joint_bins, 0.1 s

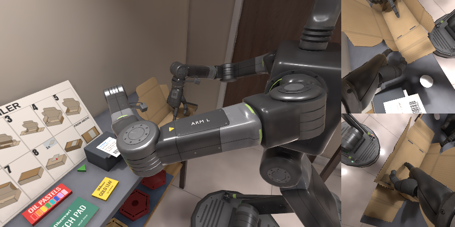R joints 59 28 -61 93 63 -98 -32, 449 -143 840, -3 -53 -85, 5 85 -53, 3, tips 57 74 94, 26 145 95, 5 40 64, -10 37 59, -24 37 54. L joints 74 35 -76 76 84 -78 -43, 525 197 844, -7 37 -93, -15 91 38, 3, tips 55 -74 95, 27 -144 96, 5 -40 64, -10 -38 59, -18 -30 65. Torso joints 285. Base. Camera 97 631 1364, 40 -74 -55, -88 -48 1

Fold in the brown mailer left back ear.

128 128 128 128 128 128 128 0 127 128 129 128 126 130 128 128 128 128 128 128 128 128 128 125 133 130 135 129 131 132 9 128 128 128 128 129 129 128 128 128 128 128 128 128 128 127 128 128 128 128
